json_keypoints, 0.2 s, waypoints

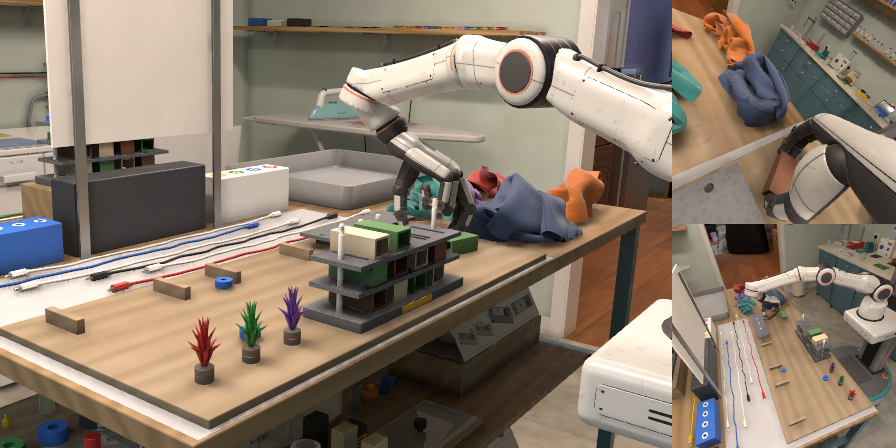R 670 -311 887, 1 0 -100, -86 -50 -1, 68, tips 22 21 176, 33 111 178, 9 111 178, -14 57 92, -30 56 82. Base. Camera -74 975 1233, 59 -78 -23, -79 -61 3
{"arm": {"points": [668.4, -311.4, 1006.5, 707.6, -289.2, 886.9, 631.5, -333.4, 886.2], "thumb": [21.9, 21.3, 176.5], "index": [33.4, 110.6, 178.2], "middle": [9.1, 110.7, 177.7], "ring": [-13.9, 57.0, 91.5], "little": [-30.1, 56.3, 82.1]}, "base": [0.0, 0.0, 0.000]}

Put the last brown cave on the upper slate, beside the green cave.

{"arm": {"points": [668.6, -311.6, 1010.5, 701.1, -293.3, 890.8, 638.6, -329.6, 890.2], "thumb": [21.9, 33.3, 175.5], "index": [33.4, 102.6, 177.2], "middle": [9.1, 102.7, 176.7], "ring": [-13.9, 57.0, 87.5], "little": [-29.1, 57.3, 78.1]}, "base": [-0.1, 0.0, 0.000]}
